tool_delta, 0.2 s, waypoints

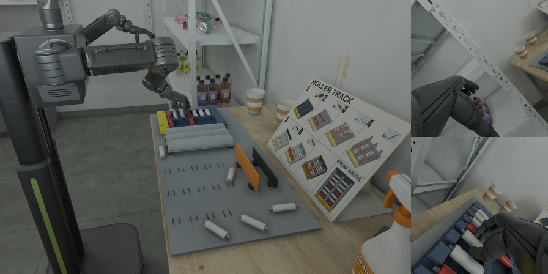R -105 497 1195, 14 99 2, 97 -14 22, 15, tips 14 25 104, 20 53 105, 6 52 105, -9 36 47, -18 35 43. L -301 261 1518, 30 95 9, -91 31 -27, 81, tips 13 10 103, 18 -89 104, 3 -90 105, -11 -90 102, -24 -88 86. Base. Camera 541, 0 46 89, 100 0 0

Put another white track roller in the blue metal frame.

R499501500500500500502t500500500i500502500m500502500r500499500l500500500 L500500500500500500500t500500500 B500500500
